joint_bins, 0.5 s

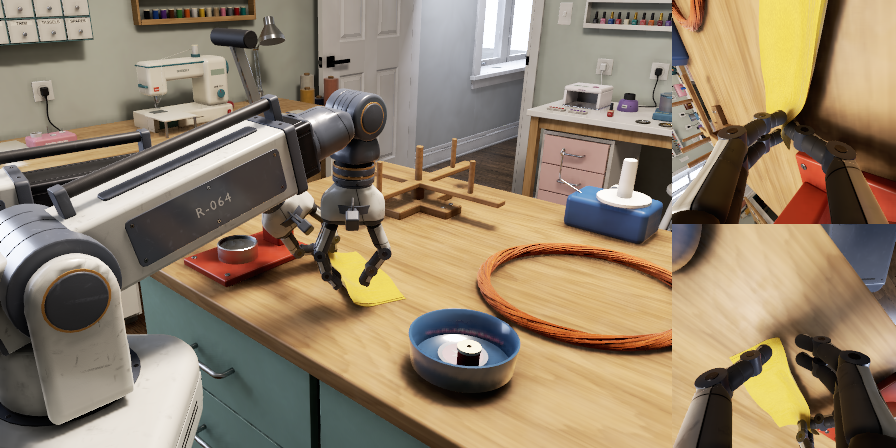R joints 49 103 11 0 -104 -139, 324 -483 940, -1 2 -100, -1 100 2, 25, tips 0 -22 145, 12 20 147, -12 20 147. L joints -55 91 164 -1 -48 -10, 485 -443 919, 40 -55 -73, -27 69 -67, 0, tips 0 8 146, 12 -5 147, -12 -5 147. Torso joints 578. Camera -485 -453 1346, 93 -1 -37, -1 -100 0

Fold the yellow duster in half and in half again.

156 144 150 126 117 167 52 128 128 128 128 128 128 128 128 128 128 128 128 128 128 128 0 128 128 128 128 128 128 128 128 128 128
